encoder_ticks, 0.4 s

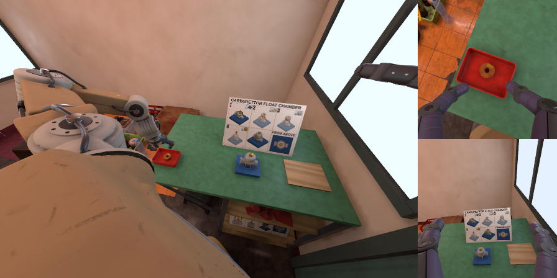R joints 126 21 -69 131 -76 -26 -91, 385 11 594, 74 62 -27, 60 -79 -16, 126, tips 0 -74 146, 0 74 147. L joints 78 103 -107 126 -58 -35 -104, 203 577 132, 20 32 -93, 86 -51 1, 56, tips 0 36 145, 0 -36 146. Torso joints 555. Base. Head 49 45. Camera 70 64 668, 47 53 -70, 75 -66 0
3486,2287,1265,3540,1179,1748,1017,126,0,-74,146,0,74,147,2940,3222,833,3479,1383,1644,859,56,0,36,145,0,-36,146,555,0,0,2048,2603,2556

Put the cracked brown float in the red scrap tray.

3486,2286,1265,3539,1179,1748,1017,126,0,-74,146,0,74,147,2962,3254,969,3586,1180,1703,989,56,0,36,146,0,-36,147,555,0,0,2048,2602,2555
